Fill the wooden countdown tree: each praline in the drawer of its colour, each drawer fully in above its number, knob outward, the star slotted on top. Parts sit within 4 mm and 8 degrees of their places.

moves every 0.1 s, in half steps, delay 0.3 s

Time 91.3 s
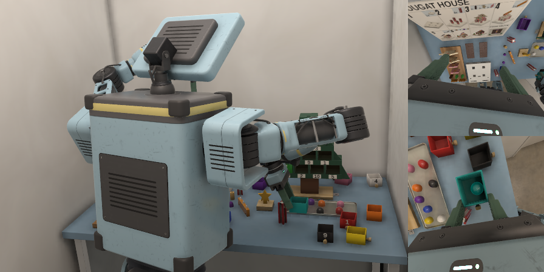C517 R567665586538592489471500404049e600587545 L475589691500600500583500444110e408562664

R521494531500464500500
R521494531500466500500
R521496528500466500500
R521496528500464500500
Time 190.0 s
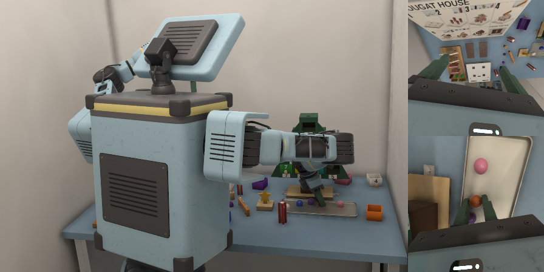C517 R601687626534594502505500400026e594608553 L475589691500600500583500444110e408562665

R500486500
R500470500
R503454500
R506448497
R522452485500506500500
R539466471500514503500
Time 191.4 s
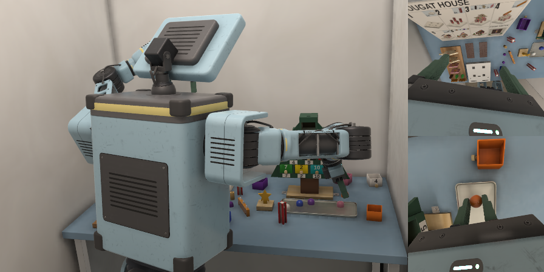C517 R623674609531595494481500402026e602599537 L475589691500600500583500444110e408562665

R544506465500514500500
R533512474500510500500
R518520484500506500500
R510522493
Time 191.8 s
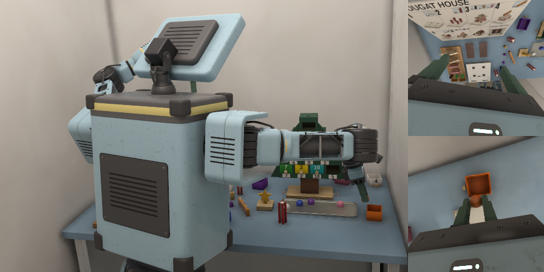C517 R636674599528596490467500406026e604600532 L475589691500600500583500444110e408562665

R503514500
hold
hold
R499502499
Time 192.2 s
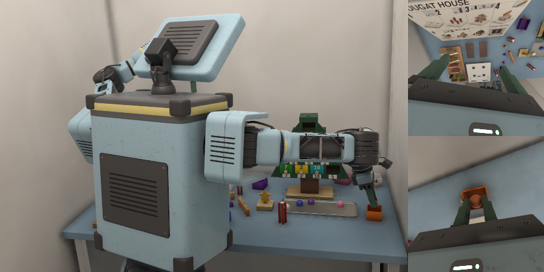C517 R640678596527596489464500407026e603601532 L475589691500600500583500444110e408562665

hold
R503508500
R507516501
R506520500
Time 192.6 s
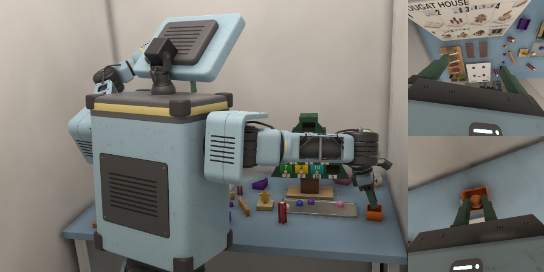C517 R640678596527596489464500407026e603601532 L475589691500600500583500444110e408562665

R503518500
R501518501
R499518501
R497518500
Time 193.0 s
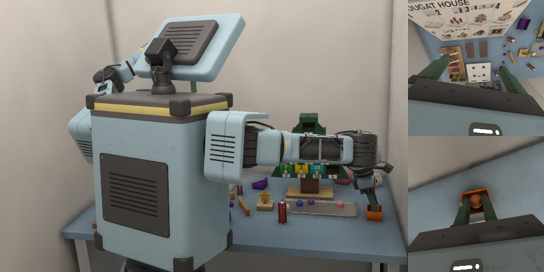C517 R641682596527596489464500407026e603603533 L475589691500600500583500444110e408562665

R499514499
R501508499
hold
hold
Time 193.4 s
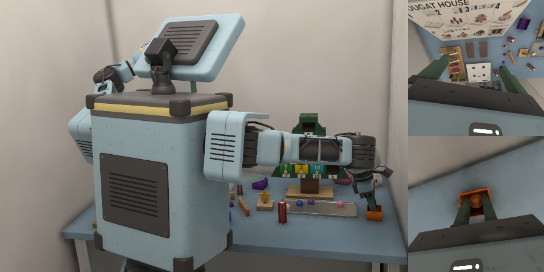C517 R640686596527596489464500407026e602605534 L475589691500600500583500444110e408562665

hold
R499500501500500500504
hold
hold
hold
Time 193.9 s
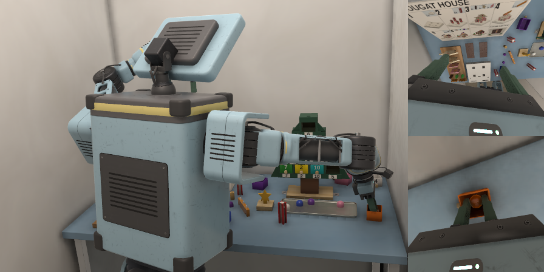C517 R641686596527596489464500407030e602605534 L475589691500600500583500444110e408562665

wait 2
R500500500500494503500
R500498500502488504500
R500498500502484504500
R500498500502478504500
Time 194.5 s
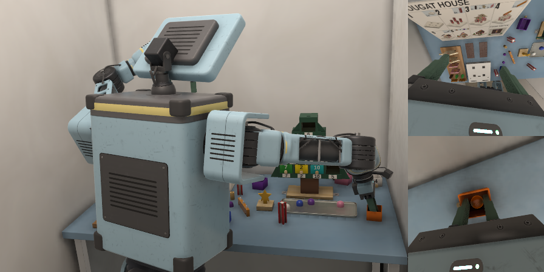C517 R640686596527596490465500406030e602605534 L475589691500600500583500444110e408562665

R499498501502474504500
R499498501502470504500
R501500501500468506500
R501500499500466506500
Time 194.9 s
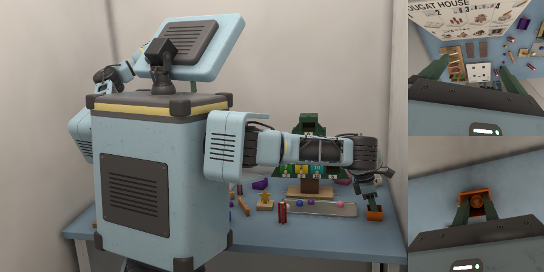C517 R640686596525597495480500402030e603604531 L475589691500600500583500444110e408562665

R500500500500466506500
R500500500500466506500
R500500500499466504500
R500500500499466504500
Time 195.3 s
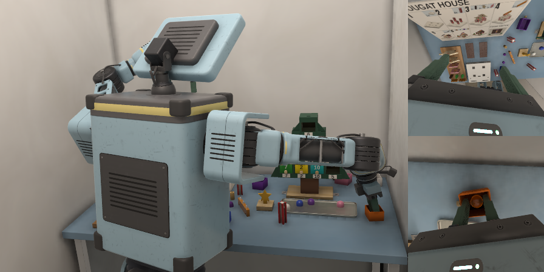C517 R640685596522598501505500400030e603604528 L475589691500600500583500444110e408562665

R497502500499466504500
R500502500499466504500
R499500501499464504500
R500500500499464504500
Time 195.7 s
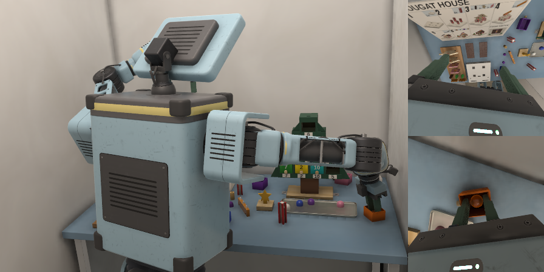C517 R640685597518598505531500405030e604604526 L475589691500600500583500444110e408562665

R500498500499466504500
R500498500497466503500
R499498501497466503500
R499500501497468503500
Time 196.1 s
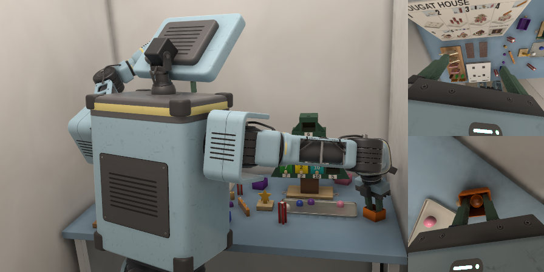C517 R640686597513599508555500416030e604604526 L475589691500600500583500444110e408562665

R497500500497472503500
R499500499497476503500
R500500500497482503500
R499500501499488501500
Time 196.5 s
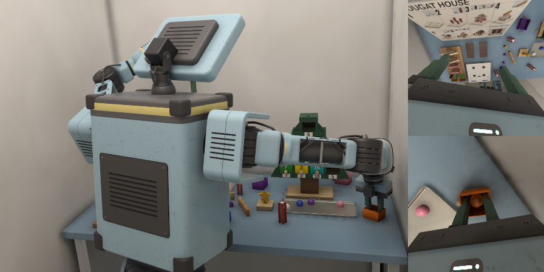C517 R640685597508599509573500431030e604604526 L475589691500600500583500444110e408562665

R499500501500502500500
R500500500500516500500e502492504
R501500499500514500500
R501498501500506500500
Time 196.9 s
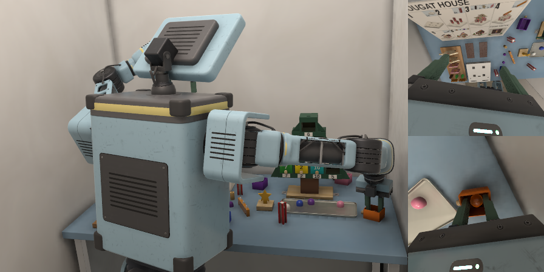C517 R639685597506599508578500437030e603605527 L475589691500600500583500444110e408562665

R500500500
hold
R500498500
R501486499
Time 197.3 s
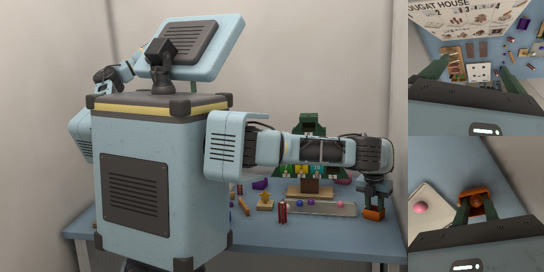C517 R640685597507599508574500432030e604604528 L475589691500600500583500444110e408562665

R501470499501500499500
R500462497503500497500
R500464497503502497500
R499472499503506497500
R499482501503510497500
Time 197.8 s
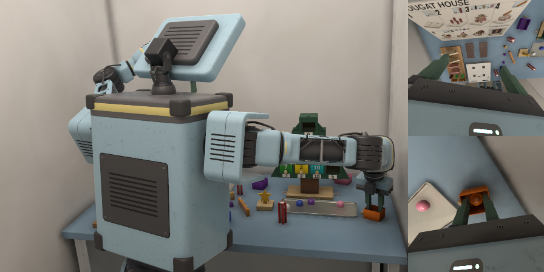C517 R640681597508599509574500432030e604601525 L475589691500600500583500444110e408562665

R497492503503518497500
R497498503504524496532
R497500503504528496500
R497502503504532496500
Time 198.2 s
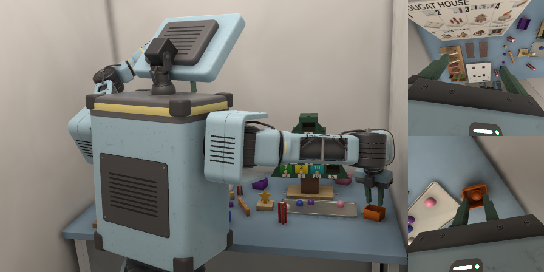C517 R639676596511599510569500428030e605599522 L475589691500600500583500444110e408562665

R493502504504534493500
R494502503504534493500
R494500503504534493500
R497500503503534494500
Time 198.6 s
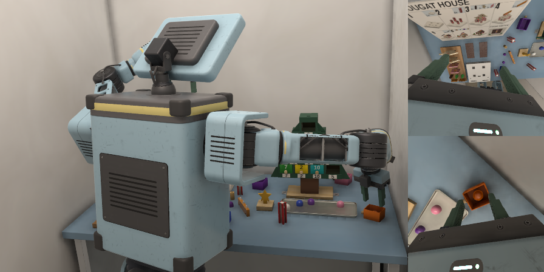C517 R639676597516598510552500415062e605599522 L475589691500600500583500444110e408562665

R497502503501534493500
R497502503501536493500
R495500506501534493500
R495498506501534493500
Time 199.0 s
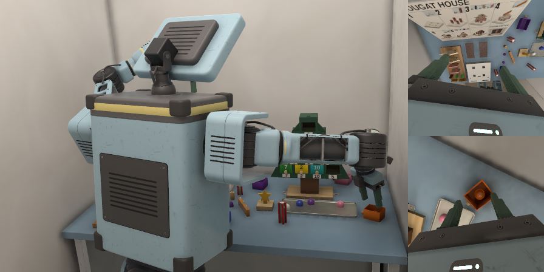C517 R638676598524597507529500404062e605600523 L475589691500600500583500444110e408562665

R494500503501534493500
R493502502500534492500
R494502503500536492500
R496500504498536493500
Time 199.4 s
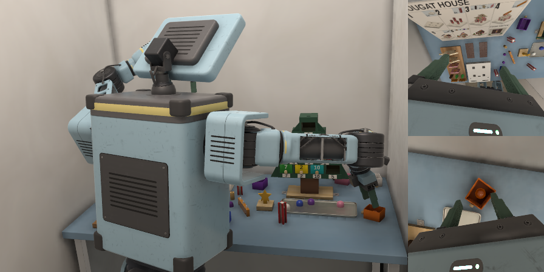C517 R637676599530595501503500400062e604600527 L475589691500600500583500444110e408562665

R496500504498536493500
R495500506498534493500
R496500504496534493500
R496500504496534493500
